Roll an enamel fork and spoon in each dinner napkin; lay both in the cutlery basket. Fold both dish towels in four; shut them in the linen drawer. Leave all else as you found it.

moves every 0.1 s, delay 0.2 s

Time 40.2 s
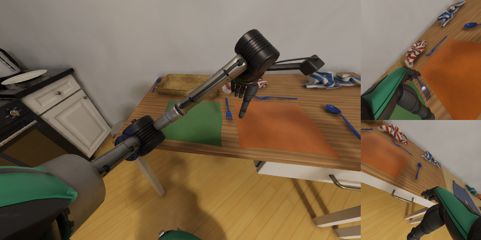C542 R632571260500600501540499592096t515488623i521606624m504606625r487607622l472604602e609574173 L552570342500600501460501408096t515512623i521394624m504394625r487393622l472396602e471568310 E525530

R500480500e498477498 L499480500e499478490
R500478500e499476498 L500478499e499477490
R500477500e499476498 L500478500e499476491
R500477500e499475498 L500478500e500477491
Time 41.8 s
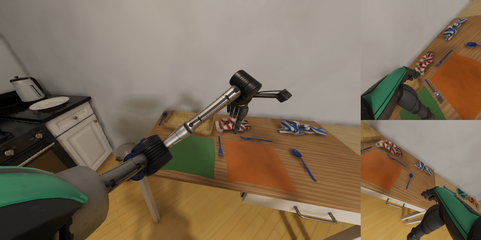C534 R640577276500600500541499591096t515488623i521606624m504606625r487607622l472604602e615578187 L560577359500600501459501409096t515512623i521394624m504394625r487393622l472396602e481573313 E525530

R500496500499500500500e498493500 Le502494494
hold
hold
hold
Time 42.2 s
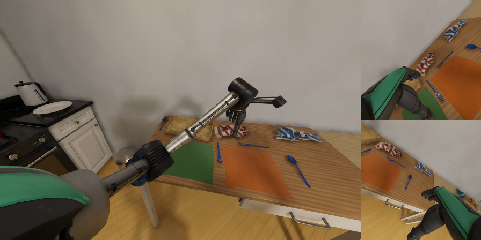C532 R642580279500600500541500591096t515488623i521606624m504606625r487607622l472604602e615579189 L562581361500600500459500409096t515512623i521394624m504394625r487393622l472396602e483575312 E525530

hold
R499498499 E500501
E486513
E459537
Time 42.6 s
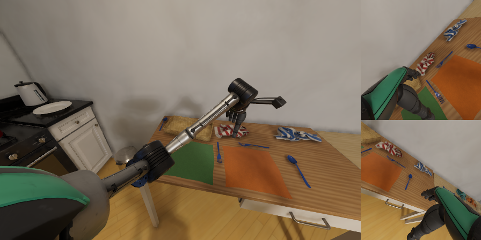C533 R641580279500600500541500591096t515488623i521606624m504606625r487607622l472604602e614579189 L561581361500600500459500409096t515512623i521394624m504394625r487393622l472396602e482575312 E525530

E429563
E410579
E414576
E439553
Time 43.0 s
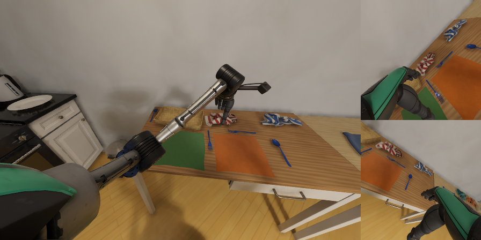C539 R634578296500600500529500596096t515488623i521606624m504606625r487607622l472604602e619577204 L545578368500600500471500404096t515512623i521394624m504394625r487393622l472396602e473573309 E518536

hold
hold
hold
hold
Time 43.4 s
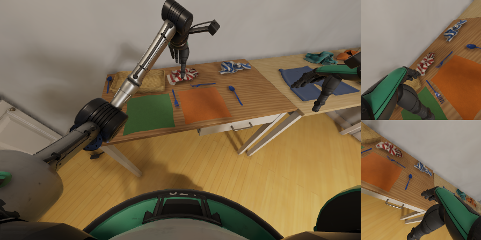C554 R610573333500600500500500600096t515488623i521606624m504606625r487607622l472604602e622572241 L503574376500600500500500400096t515512623i521394624m504394625r487393622l472396602e451568299 E501551

hold
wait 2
B503502503
B510504508
B518508515
